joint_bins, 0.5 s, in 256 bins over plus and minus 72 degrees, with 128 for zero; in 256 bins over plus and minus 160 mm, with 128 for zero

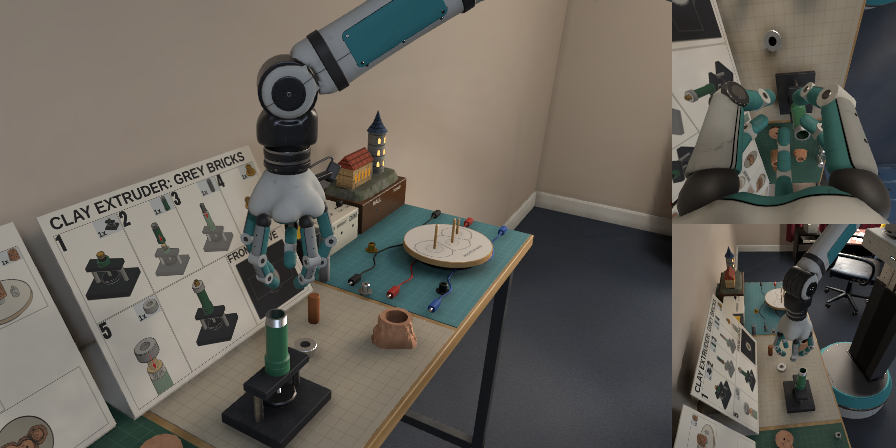R joints -29 63 59 0 58 -81, 669 346 190, 0 0 -100, -35 94 0, 44, tips 0 -30 147, 28 -9 147, 17 24 146, -18 24 146, -28 -9 147. Torso joints 855. Camera 356 998 584, 32 -85 -41, -93 -36 2

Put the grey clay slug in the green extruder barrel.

142 122 142 127 120 109 72 128 128 128 128 128 128 128 128 128 128 128 128 128 128 128 128
